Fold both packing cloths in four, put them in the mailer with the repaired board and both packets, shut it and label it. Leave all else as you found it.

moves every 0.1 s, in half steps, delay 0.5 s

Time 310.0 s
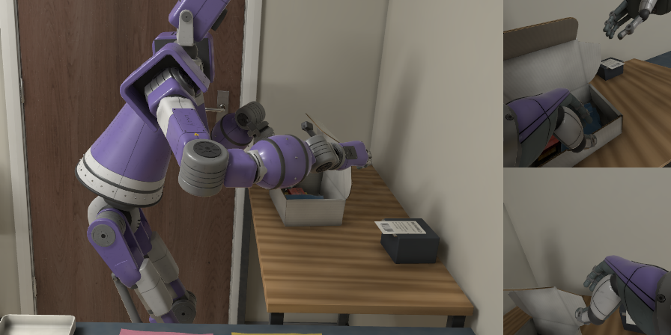C519 R571623639502556583596474515042t515518624i521575625m504575625r488575621e484604556 L536656676501594467400500499022t515472624i521435625m504435625r487435622e471658736

L533512500506498498500
L525524502506498498500
L516532500506498500500
L508532498
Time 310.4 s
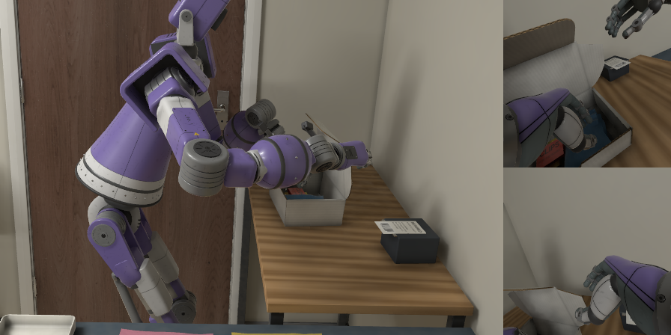C519 R571623639502556583596474515042t515518624i521575625m504575625r488575621e484604556 L544655675500597474400500497022t515472624i521435625m504435625r487435622e482655736

L503530497
L502524499
L500518500
L500510500
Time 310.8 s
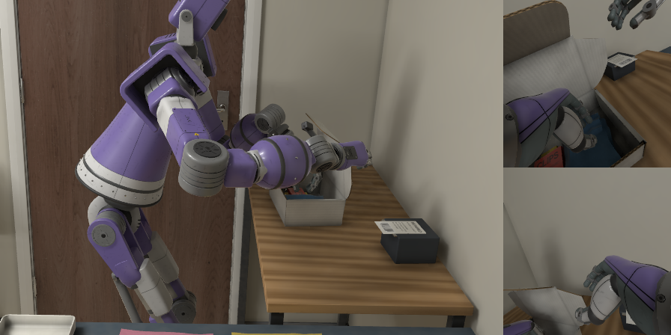C519 R571623639502556583596475515042t515518624i521575625m504575625r488575621e484604556 L550659675501598478400500496022t515472624i521435625m504435625r487435622e486654735

hold
hold
hold
L500502500
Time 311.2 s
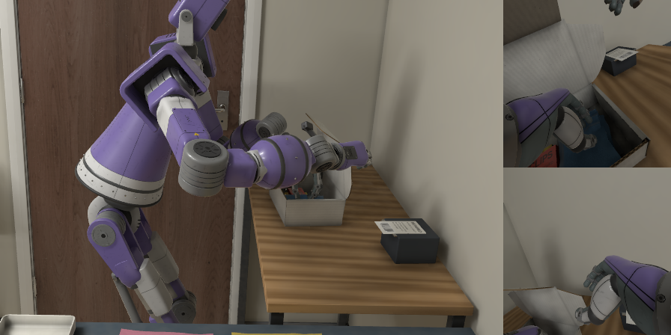C519 R571623639502556583596474515042t515518624i521575625m504575625r488575621e484604556 L551665675501598480400500495022t515472624i521435625m504435625r487435622e484655735

L500504500
L500508500
L502508499
L502506499
L502506499
L502508499
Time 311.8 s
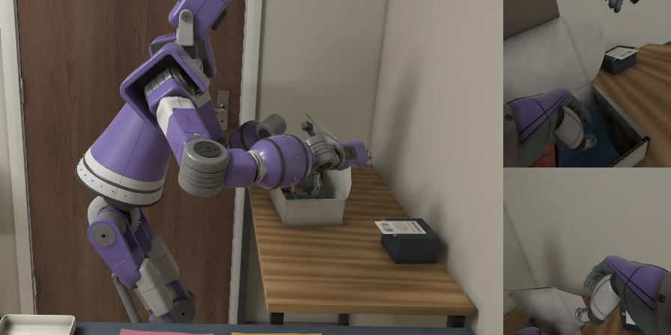C519 R571623639502556583596474515042t515518624i521575625m504575625r488575621e484604556 L551666675501598479400500495022t515472624i521435625m504435625r487435622e483655736

L502508499
L500506500
L500506500
L500506500
